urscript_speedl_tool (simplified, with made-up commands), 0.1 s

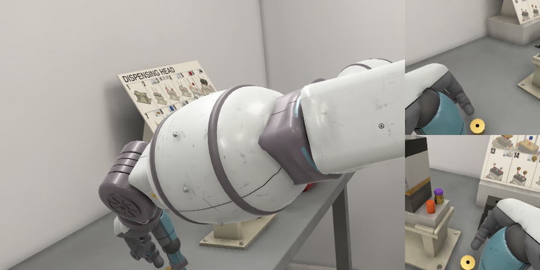R 120 363 1133, -19 92 -36, -88 0 47, 25, tips 22 26 153, 22 89 154, 9 54 92. L -104 366 809, 30 91 28, 67 0 -74, 24, tips 21 -27 153, 22 -89 154, 9 -54 92. Camera 404, -2 18 98, 99 11 0

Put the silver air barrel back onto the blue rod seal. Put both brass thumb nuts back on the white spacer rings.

right: speedl(in_tool([-0.009, -0.004, 0.042, 0.00, 0.00, 0.00]), a=5)
right: rq_move(211)
right: set_thumb([0.001, 0.024, 0.000])
right: set_index([0.011, -0.024, 0.000])
right: set_middle([0.000, 0.000, 0.000])
left: speedl(in_tool([-0.009, 0.002, 0.037, 0.00, 0.00, 0.00]), a=5)
left: rq_move(210)
left: set_thumb([0.002, -0.018, 0.007])
left: set_index([0.005, 0.015, -0.001])
left: set_middle([0.000, 0.000, 0.000])
